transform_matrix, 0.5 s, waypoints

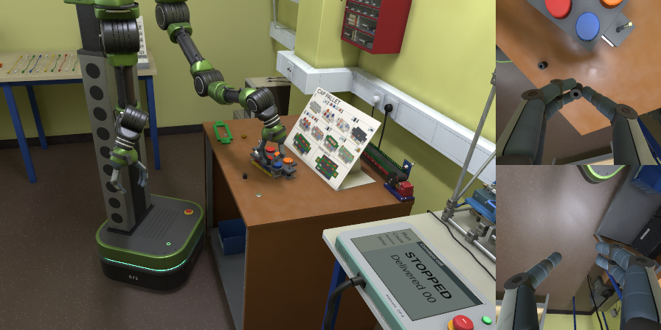R 206 -467 75, 16 0 -99, 55 83 9, 50, tips 0 -34 146, 12 33 146, -12 33 146. L 631 -206 111, -8 1 -100, 98 -16 -8, 7, tips 0 13 144, 12 -11 146, -12 -12 146. Base. Camera 835 -1460 826, -19 84 -50, 97 24 4
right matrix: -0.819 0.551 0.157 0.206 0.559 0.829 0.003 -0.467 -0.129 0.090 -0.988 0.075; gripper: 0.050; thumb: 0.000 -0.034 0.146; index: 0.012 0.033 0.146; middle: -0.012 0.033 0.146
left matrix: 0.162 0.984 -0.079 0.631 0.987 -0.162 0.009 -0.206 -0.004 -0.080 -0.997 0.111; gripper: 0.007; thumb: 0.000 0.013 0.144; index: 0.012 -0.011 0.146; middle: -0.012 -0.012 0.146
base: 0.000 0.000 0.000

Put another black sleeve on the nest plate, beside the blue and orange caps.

right matrix: -0.819 0.551 0.157 0.206 0.559 0.829 0.001 -0.467 -0.130 0.089 -0.988 0.075; gripper: 0.051
left matrix: -0.002 0.997 -0.079 0.701 1.000 0.002 0.003 -0.128 0.003 -0.079 -0.997 0.121; gripper: 0.000; thumb: 0.000 0.005 0.141; index: 0.012 -0.004 0.143; middle: -0.012 -0.004 0.143
